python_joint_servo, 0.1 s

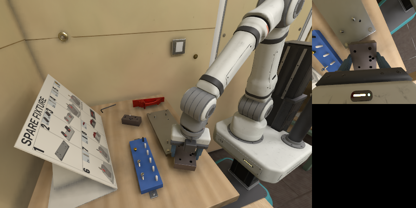R joints -10 12 117 -9 54 141, 483 48 49, -2 -14 -99, -82 57 -6, 69. Torso joints 399. Camera 722 318 473, -38 -76 -53, -89 46 -2
arm.servo_j([-0.180, 0.212, 2.034, -0.162, 0.943, 2.458])
arm.gripper.move(0.069)
torso.move(0.399)

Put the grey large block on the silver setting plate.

arm.servo_j([-0.101, 0.142, 2.049, -0.139, 0.959, 2.109])
arm.gripper.move(0.057)
